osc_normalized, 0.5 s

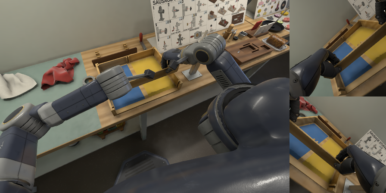R 426 -301 997, 10 2 -99, 98 14 10, 0, tips 16 41 123, 21 57 125, 5 55 124, -12 53 122, -27 54 109. L 426 -76 995, 10 -1 -99, -98 14 -10, 0, tips 16 -41 123, 21 -56 125, 4 -55 124, -13 -52 122, -28 -54 110. Base. Head -25 58. Camera 96 -31 1426, 48 -22 -85, -42 -91 0

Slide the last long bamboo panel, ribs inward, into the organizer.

[-0.150, 0.016, -0.081, 0.000, 0.000, 0.000, 1.00, 0.000, 0.000, 0.000, 0.000, 0.000, 0.000, 0.000, 0.000, 0.000, 0.000, 0.000, 0.000, 0.000, 0.000, 0.000, -0.140, 0.014, -0.080, 0.000, 0.000, 0.000, 1.00, -0.007, 0.001, 0.000, 0.000, 0.000, 0.000, 0.000, 0.000, 0.000, 0.000, 0.000, 0.000, 0.000, 0.000, 0.000, 0.000, 0.000, 0.000, 0.000, 0.000]
